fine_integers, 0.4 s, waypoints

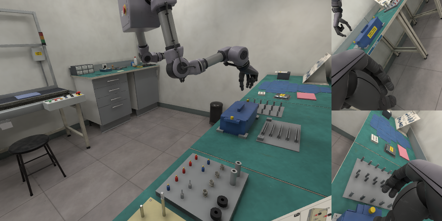R 505 -289 180, 6 -1 -100, 98 20 6, 44, tips 15 18 124, 23 77 125, 5 77 125, -11 40 66, -27 37 59. L 407 324 133, 5 -9 -99, 10 99 -9, 8, tips 15 -35 124, 21 -58 125, 5 -58 125, -11 -40 66, -27 -38 59. Base. Camera -273 -985 427, 34 87 -36, 92 -39 -6
50458,-28930,17977,19584,23864,461,4383,1518,1779,12406,2317,7658,12522,500,7665,12514,-1129,3997,6613,-2700,3739,5908,40741,32420,13326,1557,30834,-1429,794,1497,-3544,12416,2146,-5846,12497,500,-5830,12544,-1132,-4013,6564,-2705,-3763,5923,0,0,0

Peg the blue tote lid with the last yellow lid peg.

47989,-28890,22608,19740,24032,451,7731,1514,-135,12416,2482,9455,12527,500,9428,12516,-1133,3996,6622,-2736,3777,5882,40747,32409,13320,1558,30831,-1420,801,1471,-3586,12421,2128,-5853,12496,500,-5836,12542,-1138,-4012,6573,-2757,-3752,5877,1,9,-4
